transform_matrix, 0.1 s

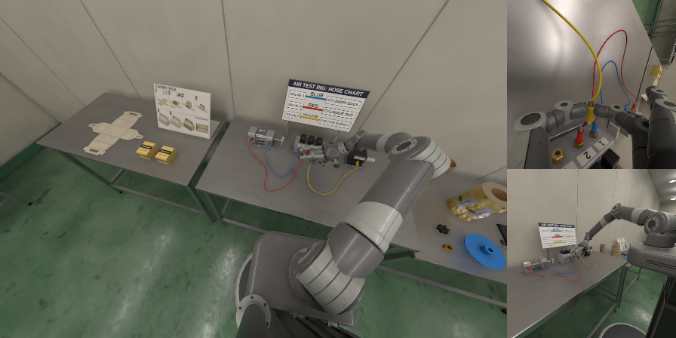R 658 -46 80, -8 70 -71, -7 71 70, 6, tips 0 -17 157, 30 101 174, 0 12 159, -30 94 176. Base. Camera 9 170 888, 55 11 -83, 19 -98 0
matrix: -0.994 -0.072 -0.080 0.658 -0.108 0.707 0.699 -0.046 0.006 0.703 -0.711 0.080; gripper: 0.006; thumb: 0.000 -0.017 0.157; index: 0.030 0.101 0.174; middle: 0.000 0.012 0.159; ring: -0.030 0.094 0.176
base: 0.000 0.000 0.000

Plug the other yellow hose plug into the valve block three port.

matrix: -0.998 0.037 0.042 0.679 0.056 0.657 0.752 -0.074 0.000 0.753 -0.658 0.067; gripper: 0.000; thumb: 0.000 0.002 0.145; middle: 0.000 -0.017 0.139
